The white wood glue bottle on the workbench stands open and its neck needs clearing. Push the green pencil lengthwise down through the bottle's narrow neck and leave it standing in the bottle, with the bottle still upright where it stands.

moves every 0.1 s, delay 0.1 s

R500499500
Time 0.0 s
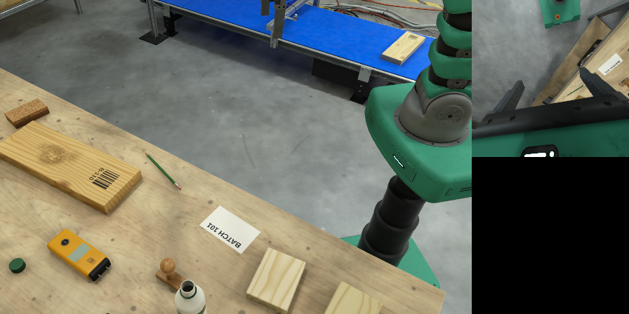C545 R521615476501600500520500402110e577527468

R497500497500501500500
R493501491500503501500
R485505483501507502500
R478509475501510504494
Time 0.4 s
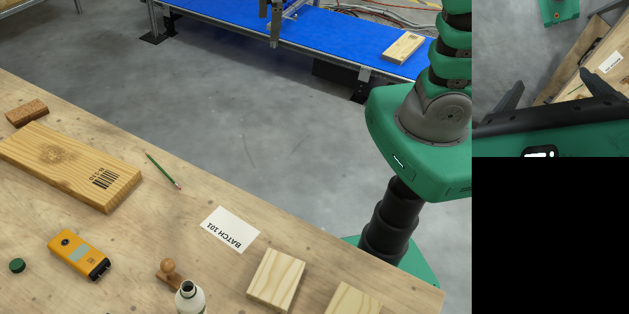C545 R519616473500600500516500401110e575528467

R472514467501512504500
R469518463501513505486
R467522462502514506500
R468525462502514505483
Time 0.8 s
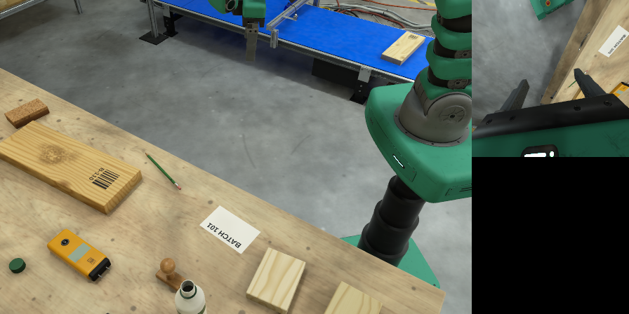C545 R506623459495600503498503400090e566531455

R469527463501514506500
R470530464501513506483
R472531466501513506500
R472533466501513506485
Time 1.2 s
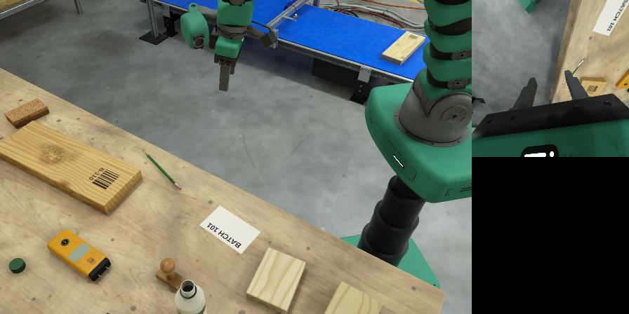C545 R493636444489599508477505403056e554539439

R473534468501514506500
R473536469501514506490
R475537470501514506500
R476539472501514506500
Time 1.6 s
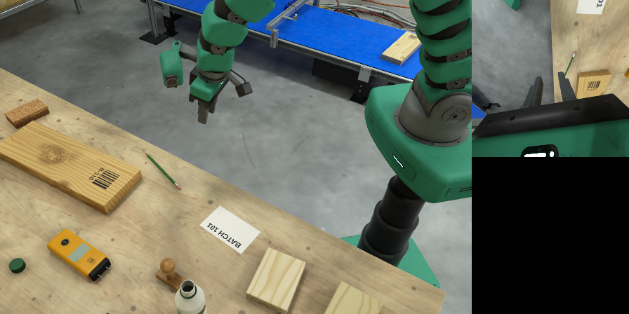C545 R481652430485598514457506410031e543552424

R476540474501514506500
R477543477501515506500
R479544479501516507500
R482546483501517507503
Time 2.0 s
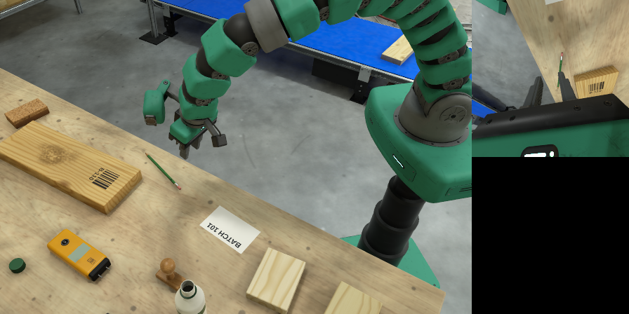C545 R472668421482596519440505420031e533569412

R486541487501514507500
R490536493500509505500
R494526497499505503496
R497517500
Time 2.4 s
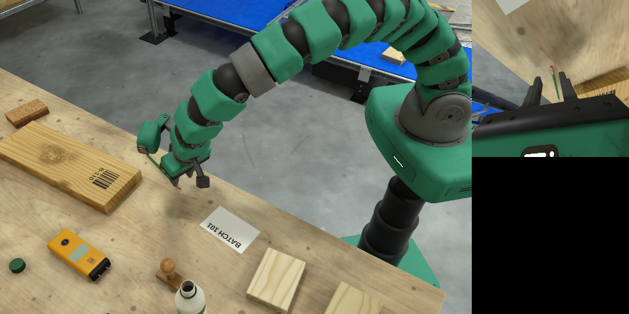C545 R465688415479594526424501435034e526587408

R499508500
R500502501500500501500
hold
hold
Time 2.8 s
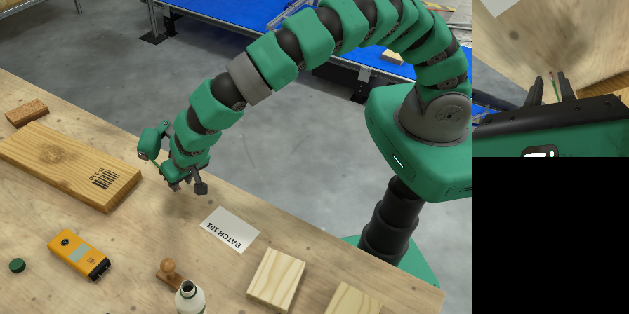C545 R464692415479594526423500436030e524592408

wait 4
R501497500
R501496500
hold
hold
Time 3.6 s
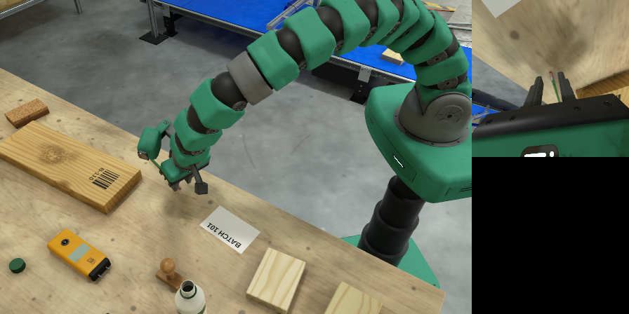C545 R464692415478594526423500436030e525591408

hold
R500499501
R499501502
R498502502
R498502502
R499503502
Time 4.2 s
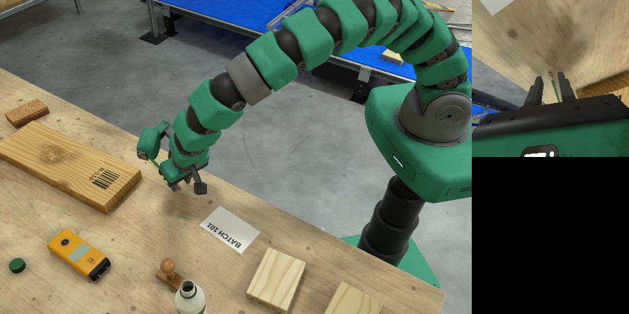C545 R464692416478594526423500436030e524592409

R499504503
R499503503
R499503503
R500503502
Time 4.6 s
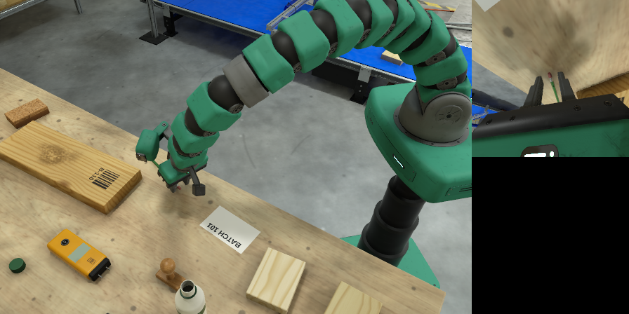C545 R463694417479594526423500436030e523594410

R500502502
R500501501
R499501501
R499501501
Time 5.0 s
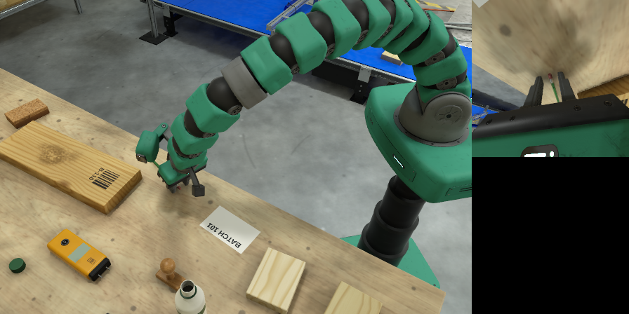C545 R462696418479594526423500436030e522595411

R500501502
R501498500
hold
hold
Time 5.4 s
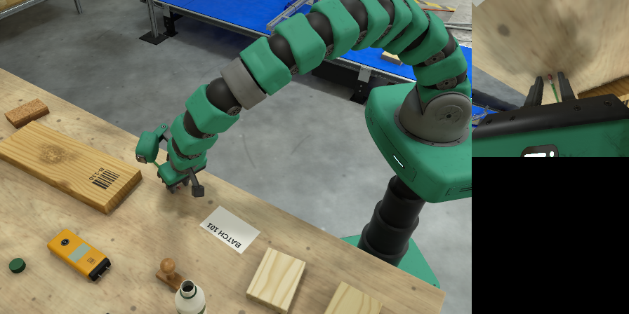C545 R462697418479594525423500436030e521595411

hold
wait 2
R500498501
R500498501500500500470
hold
